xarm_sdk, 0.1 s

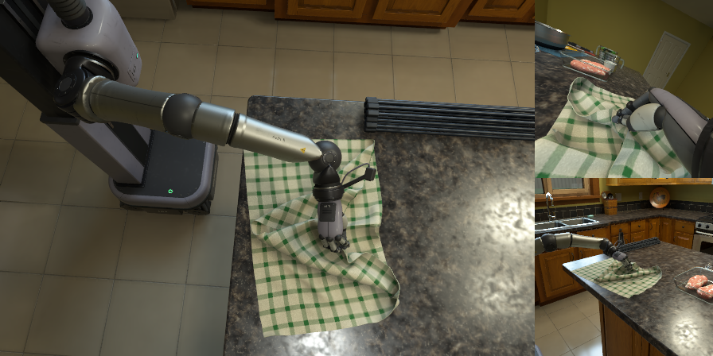R 677 -447 957, 43 -41 -80, -25 -91 33, 0, tips 10 40 103, 17 35 103, 3 42 107, -11 38 102. Camera 519 -581 1767, -2 32 -95, 100 7 0
arm.set_servo_cartesian([676.7, -446.9, 956.7, 157.5, -29.5, -4.0])
arm.set_gripper_position(0)
arm.move_thumb(10.5, 40.4, 103.2)
arm.move_index(17.3, 35.0, 102.8)
arm.move_middle(2.8, 42.2, 107.0)
arm.move_ring(-10.8, 38.0, 102.0)

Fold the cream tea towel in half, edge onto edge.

arm.set_servo_cartesian([682.1, -468.7, 947.8, 159.1, -34.8, -6.4])
arm.move_thumb(19.2, 77.5, 76.7)
arm.move_index(14.2, 16.6, 90.6)
arm.move_middle(4.8, 25.7, 97.3)
arm.move_ring(-10.6, 38.5, 102.6)
